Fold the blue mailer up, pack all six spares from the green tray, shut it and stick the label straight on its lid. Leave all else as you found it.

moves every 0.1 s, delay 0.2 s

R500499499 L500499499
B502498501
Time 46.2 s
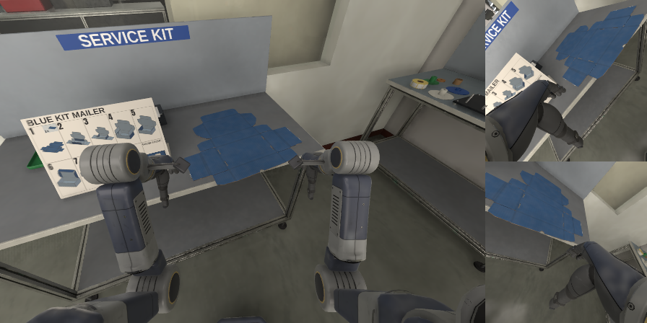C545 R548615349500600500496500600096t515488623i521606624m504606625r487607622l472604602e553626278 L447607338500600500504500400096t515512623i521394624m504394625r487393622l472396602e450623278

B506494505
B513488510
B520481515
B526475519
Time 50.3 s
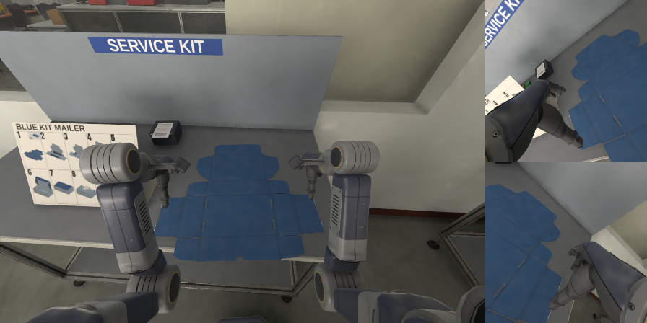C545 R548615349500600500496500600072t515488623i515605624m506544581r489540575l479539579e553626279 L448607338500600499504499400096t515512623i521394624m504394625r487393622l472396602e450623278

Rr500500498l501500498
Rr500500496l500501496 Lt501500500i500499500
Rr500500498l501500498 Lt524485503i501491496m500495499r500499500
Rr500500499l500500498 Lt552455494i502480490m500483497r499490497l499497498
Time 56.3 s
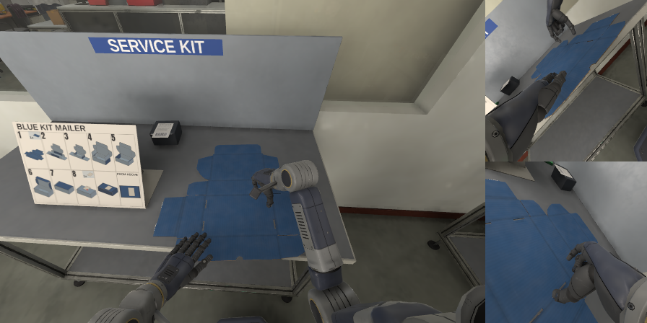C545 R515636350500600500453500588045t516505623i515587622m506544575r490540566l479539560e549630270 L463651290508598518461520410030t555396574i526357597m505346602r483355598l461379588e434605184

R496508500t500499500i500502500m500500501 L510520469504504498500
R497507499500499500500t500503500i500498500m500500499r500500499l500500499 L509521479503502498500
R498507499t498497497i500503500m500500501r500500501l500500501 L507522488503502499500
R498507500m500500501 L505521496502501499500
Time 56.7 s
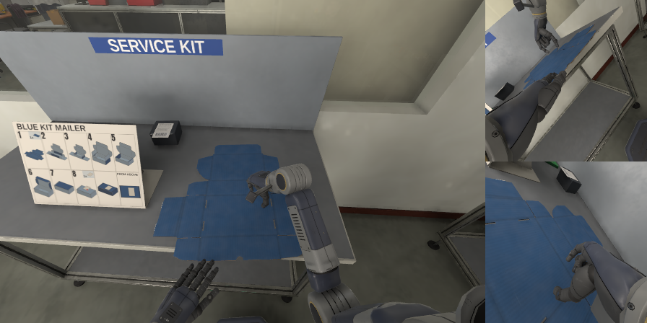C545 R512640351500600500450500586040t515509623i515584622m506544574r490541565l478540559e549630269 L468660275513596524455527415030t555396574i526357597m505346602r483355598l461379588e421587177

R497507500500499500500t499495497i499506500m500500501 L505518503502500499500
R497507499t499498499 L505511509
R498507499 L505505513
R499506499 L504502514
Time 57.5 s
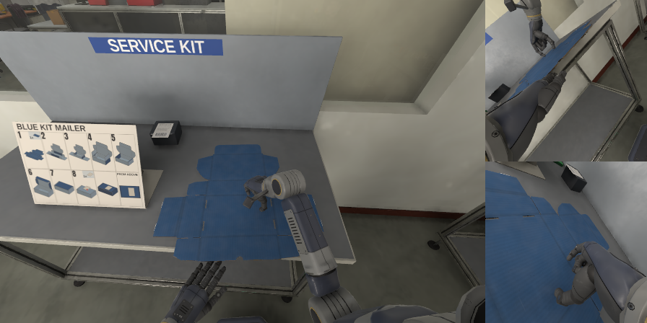C545 R510647351500600500448500585044t513507620i515587621m506544574r490541566l478539560e549631266 L472669281514595527454530416030t555396574i526357597m505346602r483355598l461379587e421597182

R500500499
hold
Lr500500499
hold
hold
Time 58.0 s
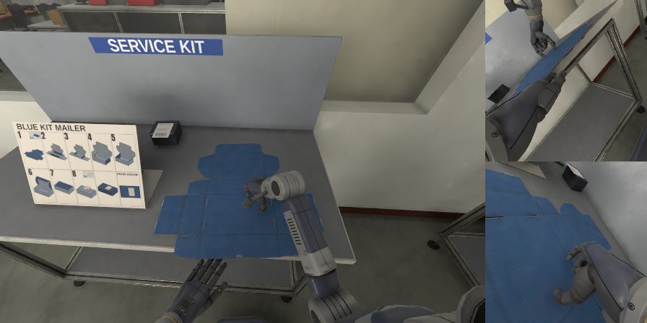C545 R509647351500600500448500585044t515507620i515587621m506544574r490541566l478539560e549631266 L473669283514595527454530416030t555396574i526357597m505346602r483355598l461379587e422599183

R501499499 Lr499500500
L501500498
hold
Lr500499499
hold
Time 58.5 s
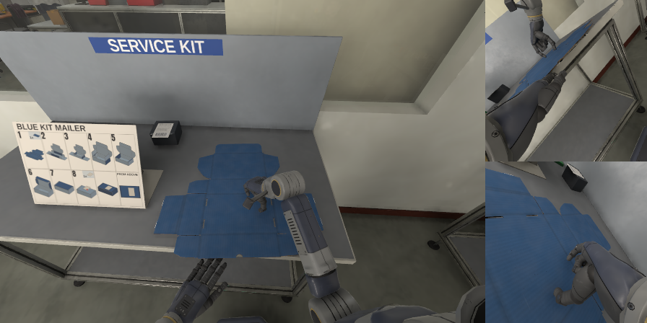C545 R509647351500600500448500585044t515507620i515587621m506544574r490541566l478539560e549631266 L473669283514595527454531416030t555396574i526357597m505346602r482356598l461378587e422599183

R500499499
R500500499 Lr501500500
R500502499
R501504499
R501504499
R500504499
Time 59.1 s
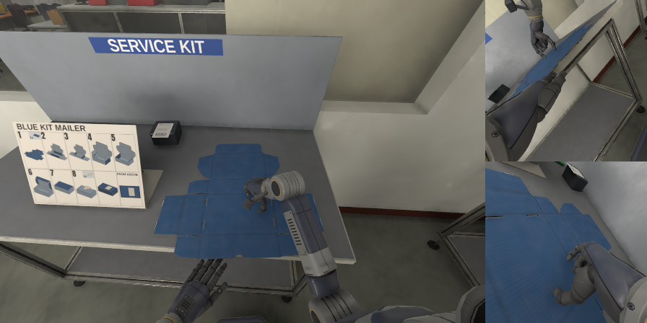C545 R509648351500600500448500585044t515507620i515587621m506544574r490541566l478539560e549631266 L473669283514595527454531416030t555396574i526357597m505346602r483356598l461378587e422599183

R500504499
R500504499
R501505499
R501505499 Ll499498497
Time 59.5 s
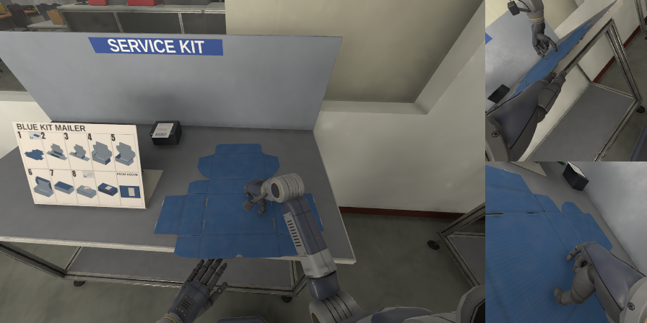C545 R509650351500600500448500585044t515507620i515587621m506544574r490541566l478539560e549631265 L473669283514595527454531416030t555396574i526357597m505346602r483356598l460378587e422599183

R501506498500500500500t498500500
hold
hold
Ri501501500
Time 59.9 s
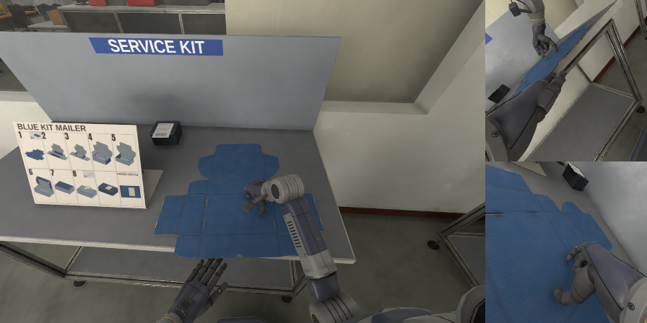C545 R509650351500600501448499585043t515507620i515587621m506544574r490541566l478539560e549631265 L473669283514595527454531416030t555396574i526357597m505346602r483356598l460378587e422599184

hold
Rt499499501
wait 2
Rt498498500 L500497501
R501505499 L500494502
L500491502r499500500
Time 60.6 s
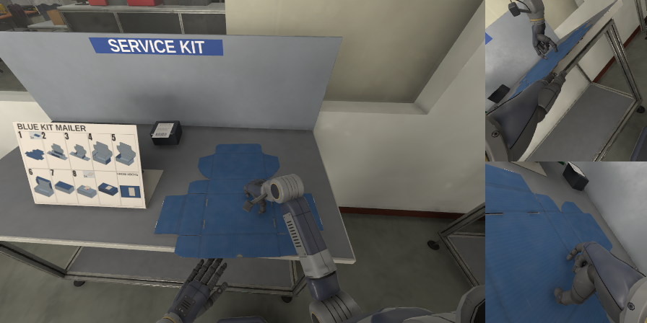C545 R509650351500600500448500585044t514507621i515588621m506544574r490541566l478539560e549631265 L473669283514595527454531416030t555396574i526357597m505346602r483356598l460378587e422599183

Rt499498500 L501489503499499500500
L501486503
L502483503499498500500r498498498
Rt500498500i500499500 L502483504498498501500r499497497
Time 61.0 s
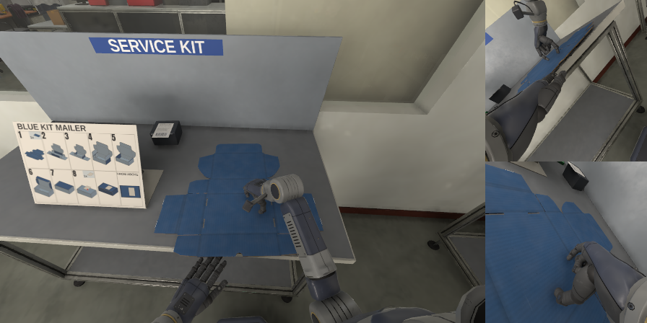C545 R509650351500600500448500585044t514507620i515588621m506544574r490541566l478539560e549631265 L473665284514596526455530416029t555396574i526357597m505347603r483358600l460378587e424598182

R502506499 L502482505498498501500r499496496
Rt500498500 L502482507498498501500r499495494
R502507498 L503483508498498501500m500497497r500495494
R502506498t500499500 L504483509499498501500r500495494
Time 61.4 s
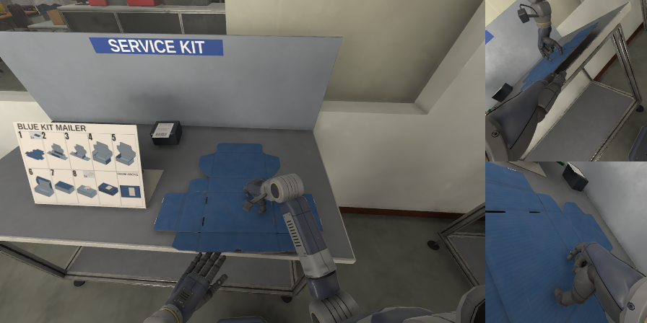C545 R509650351500600500448500585044t515507620i515588621m506544574r490541566l478539560e549631265 L473659285512597523457526413029t555396574i526357597m505348604r482358601l460378587e432598180

L504483509499498501500m499498497r501494493
Ri501498500 L503484510498498501500m499499498r501494493
Rt499499500 L503485511498498501500m499497496
R502506498i501497500 L503486512499498501500r501494493e522513510
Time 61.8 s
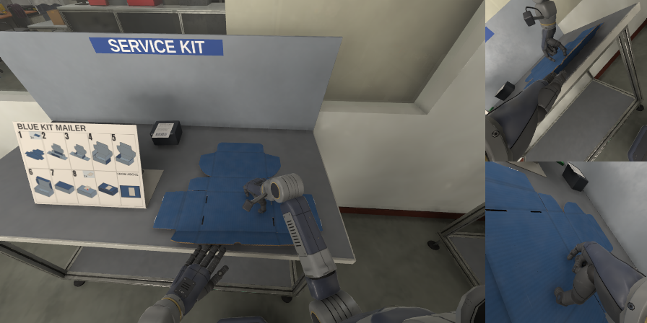C545 R509650351500600501448500585043t515508619i515589621m506544574r490541566l478539560e549631265 L474653288510598519460522411029t555396574i526357597m504347603r481357599l460378586e442600180

L503487514499498501500e520515513
Rt498498500 L503488515498498501500m500498497r502494493
Ri500498500 L504489516498498501500m501498497
L504491517499498501500r501494492
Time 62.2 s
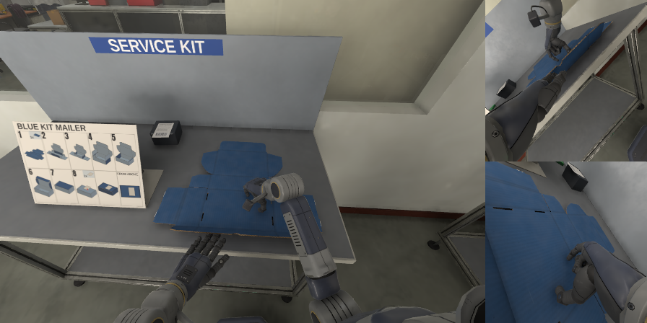C545 R509649351500600501448500585039t514511618i515587621m506544574r490541566l478539560e549631265 L474648292507599515463517409029t555396574i526357597m503347602r482355598l460378586e451605184

Rt500496501 L504493518499498502500r501496494l500499499
R502505498 L504496516498498501500r501496494
Ri500500501 L503498513498499501500m501497498r501498497l500499498
R501504498t501497500 L502499511499499501500r500503504l500498497
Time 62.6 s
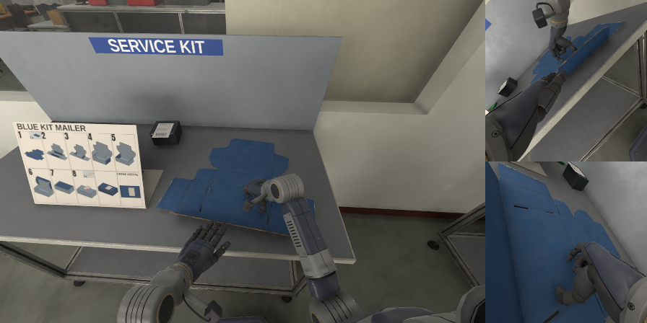C545 R509650351500600500448500585040t513510619i515586621m506544574r490541566l478539560e549631265 L475645299505599512467513407029t555396574i526357597m504348603r483351593l460378586e456614193

R500505498t500498500 L502500508499499501500m502496496r499505506l500499498
L502500505
Rt500499501 Lm502494492
R500505498t501499501 Lm502494492
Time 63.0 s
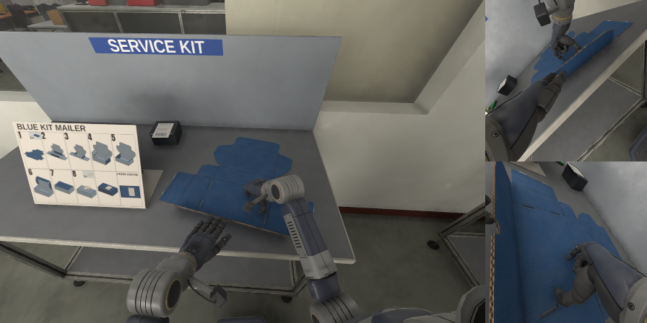C545 R509650351499600501448499585043t514507619i514588621m506544574r490541566l478539560e549631264 L475645303503599510469510405029t555396574i526357597m503348604r483354596l460378587e456620201

Ri501498500 Lm502496494
Rt501498501i501498500 Lm502495494
Rt502498501
Lm502496495
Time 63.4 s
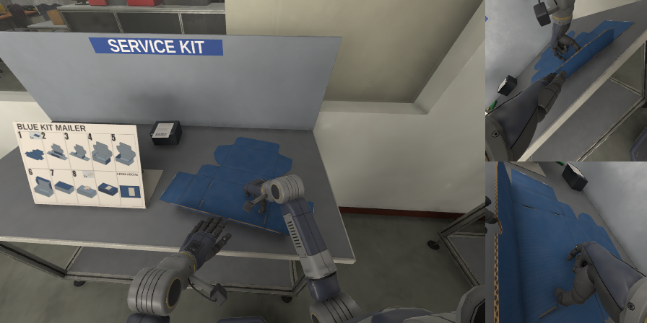C545 R509650351500600501448499585043t514507619i515588621m506544574r490541566l478539560e549631264 L475645303503599510469510405029t555396574i526357597m504348603r482355597l460378587e456621202

R501506497 Lm502496494
hold
R501508497 Lm502496496
R501510498t503498500
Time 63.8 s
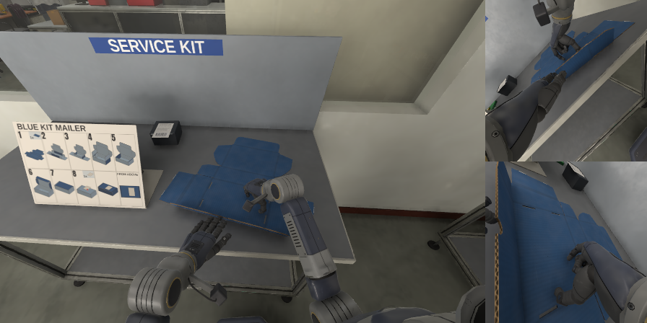C545 R509650351500600501448499585043t514507620i515587621m506544574r490541566l478539560e549631265 L475645303503599510469510405029t555396574i526357597m504348602r482355597l460378587e456621202

R501511497t503499500
R501512497 Lm503495494
Lm503495493
Lm503496494
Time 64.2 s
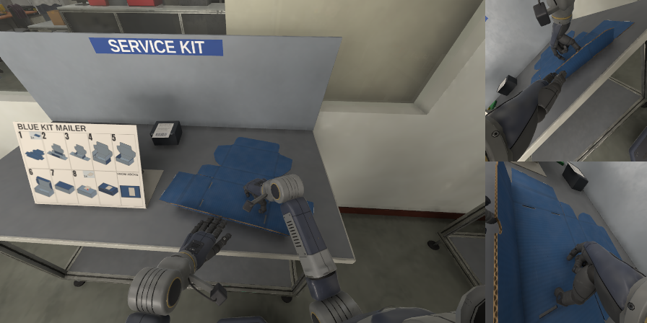C545 R509650352500600501448499585043t514507619i515587621m506544574r490541566l478539560e549631265 L475645303503600509469510405029t555396574i526357597m504347603r482355597l460378587e456621202

Rt503500500 Lm503498497
Lm502494492
R500513497
Rt504500500 Lm502493490
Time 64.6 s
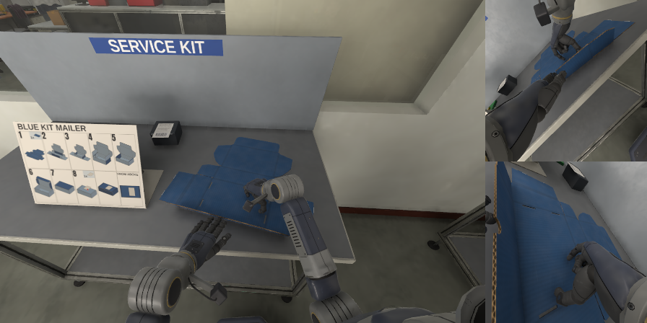C545 R509650352500600501448499585043t514507619i515587621m506544574r490541566l478539560e549631265 L475645304503600510469510405028t555396574i526357597m505349605r482355597l460378587e456621202

Rt504501500 L502500501m502493490
hold
Lm503494490
Rt504502500 Lm503494489
hold
R500512498 L500499503500503500500m503496492
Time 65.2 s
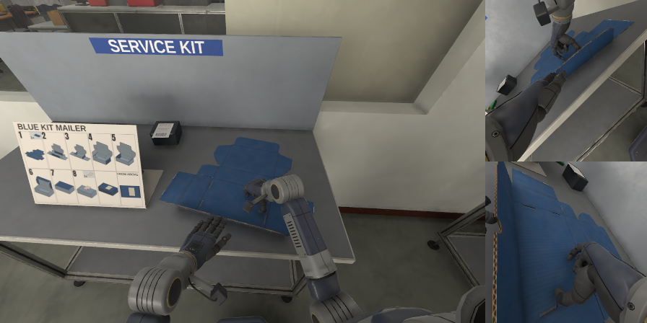C545 R509650352500600501448499585043t514508619i515588621m506544574r490541566l478539560e549631265 L475645303503600509469509405029t555396574i526357597m504347603r482355597l460378587e456621202

Rt503502500 L498499506500506500500m502496492
Rt503502500i500497501 L497498508500508500500m502495493
Rt503503500 L497497509500510500500
L497497511499510500500
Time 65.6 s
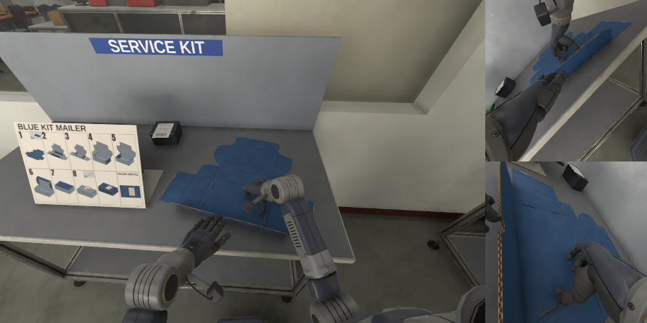C545 R509650352500600501447499585043t514508619i515588621m506544574r490541566l478539560e549631265 L474645305503600509465509407029t555396574i526357597m505348599r482355597l460378586e455622204

Ri500497501 L498497512499509500500m501494495
L501496512499507501500l500499499
L504496512498504501500
L506496512498502501500m501496495l500499498
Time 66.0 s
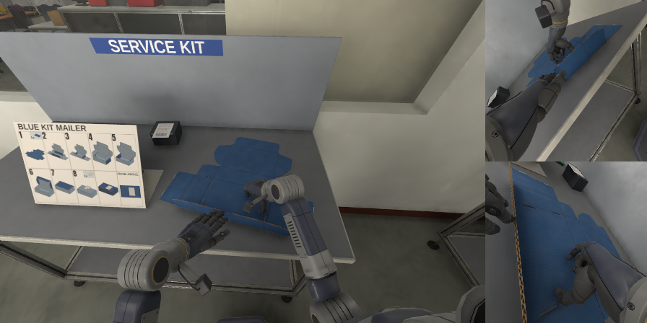C545 R509650352500600501448499585042t514509619i515588621m506544574r490541566l478539560e549631265 L473643308504600507453508412030t555396574i526357597m505346599r482355597l460378586e453627213

Rt502502500i500496500 L506497513498501501500l499498497
L507498513497500501500m501496496l499499498
Rt501502500i501496500 L507498513497500501500m501497497
Rt501502500 L507499512498501501500l500499499
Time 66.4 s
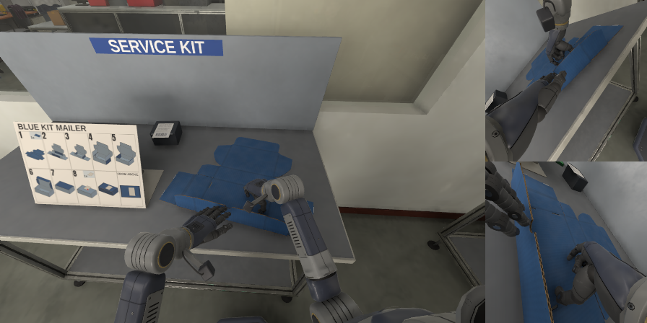C545 R509650352500600502448498585041t514509619i515588621m506544574r490541566l478539560e549631265 L474642313502600504452504413030t555396574i526357597m505346599r482355597l460378586e449631224

Rt500502500 L506500510498501501500m501497497l500498498
L505501508498501501500m501497497
L505501507499501501500m502497496l500498498
Lm502495494
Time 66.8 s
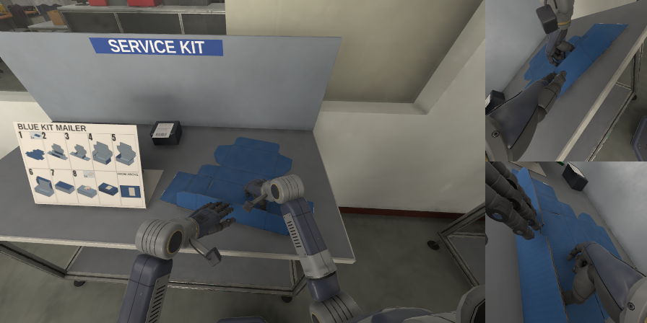C545 R509650352500600501448499585042t514509619i515588621m506544574r490541566l478539560e549631265 L476641317500600500452500412030t555396574i526357597m504346602r482355597l460377585e445633233

Rt499502499 Lm503496495
hold
Rt499502500 Lm503496494
Rt499502500 Lm503496495
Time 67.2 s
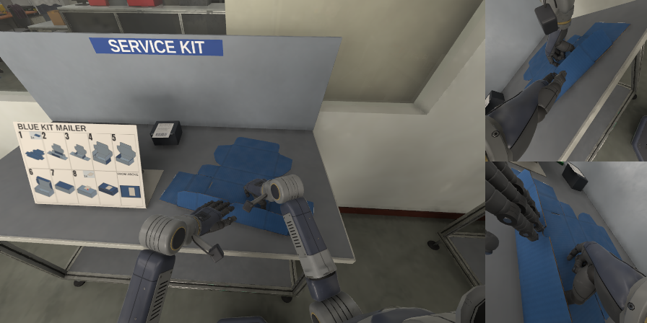C545 R509650352500600501448499585042t514509619i515587621m506544574r490541566l478539560e549631265 L477642318499600499452499412029t555396574i526357597m503347602r482355597l460376584e445633236

hold
Rt498502500 Lm500499499r500501501
Lm499503504
Lm498503504r501500500
L500501498m498503503
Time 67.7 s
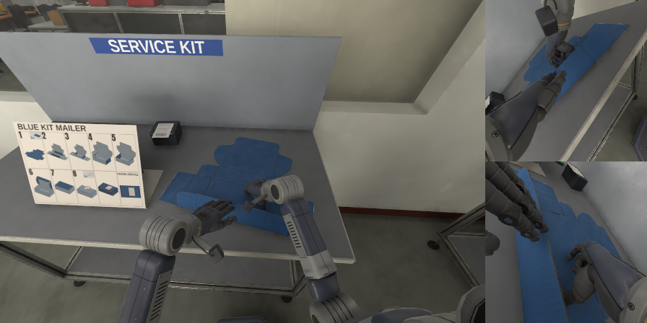C545 R509650352500600501448499585041t514509619i515587621m506544574r490541566l478539560e549631265 L477641318499600500452500412031t555396574i526357597m506343597r482356598l460376585e444633236

L499500495m499501501r501499500
L497500491m499502502
Rt499501500 L495500488
L495499487m499503503
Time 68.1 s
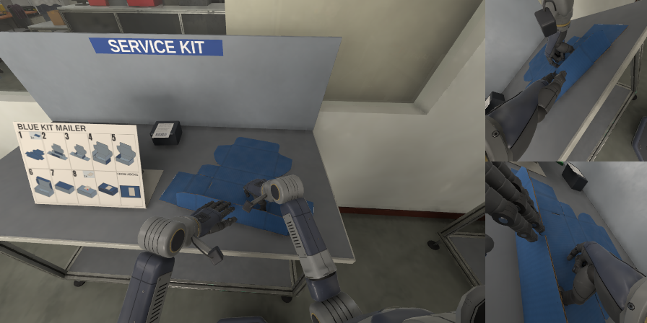C545 R509650352500600501448499585041t514510619i515588621m506544574r490541566l478539560e549631265 L477641316500600500451500413030t555396574i526357597m505345600r482356598l460376585e445633234

L495499487m499503504r501501501
Ri502496501 L495499487
L496499487
L497499490m498502502r500499499
